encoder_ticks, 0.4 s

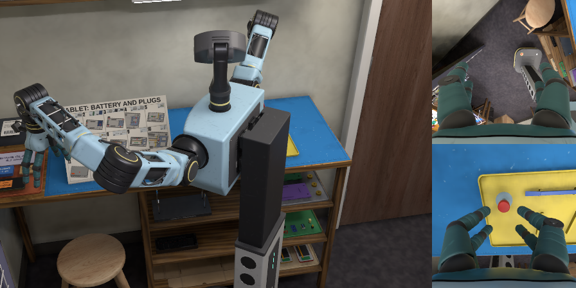R joints -4 128 -65 128 -82 15 -27, 182 -483 914, 0 0 -100, -82 -57 0, 42, tips 19 -29 131, 19 29 131, -19 29 131, -19 -29 131. L joints -1 120 20 96 123 -103 106, 388 409 1290, 0 0 -100, 0 -100 0, 112, tips 19 66 131, 19 -66 131, -19 -66 131, -19 66 131. Torso joints 790. Base. Camera -536 1275 2227, 34 -73 -59, -90 -43 1
2002,3508,1305,3503,1112,2220,1743,42,19,-29,131,19,29,131,-19,29,131,-19,-29,131,2038,3419,2280,3142,3452,872,3254,112,19,66,131,19,-66,131,-19,-66,131,-19,66,131,790,0,0,2048

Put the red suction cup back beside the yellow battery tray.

2021,3521,1299,3512,1137,2231,1718,43,19,-30,131,19,29,131,-19,29,131,-19,-29,131,2037,3419,2281,3141,3453,873,3254,112,19,66,131,19,-66,131,-19,-66,131,-19,66,131,790,0,0,2048
